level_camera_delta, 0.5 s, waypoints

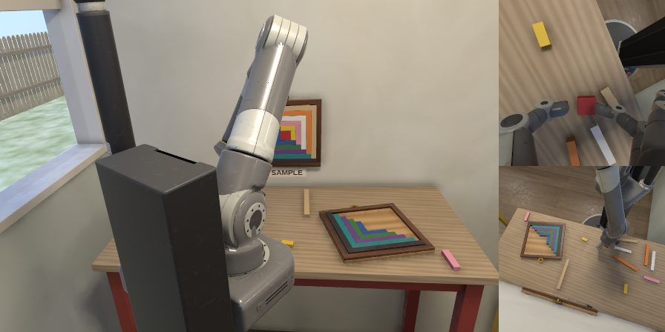R -65 676 1011, 6 99 -16, -61 -8 -79, 40, tips 0 -33 158, 30 125 157, 0 31 160, -30 125 157. Base. Camera 1573, -3 40 92, 100 6 0

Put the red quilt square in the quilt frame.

R477510496500493501501t500500500i500500500m500500500r500500500 B500500500
